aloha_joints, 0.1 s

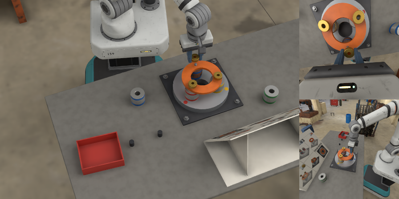R joints -39 11 105 0 64 -151, 421 289 134, 0 0 -100, 17 -99 0, 30. Torso joints 354. Camera 1563 77 1559, -56 2 -83, 7 100 -2
[-0.673, 0.186, 1.828, 0.002, 1.124, -2.639, 0.27, 0.354]

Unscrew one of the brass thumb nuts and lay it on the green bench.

[-0.610, 0.179, 1.812, 0.001, 1.148, -2.327, 0.00, 0.354]
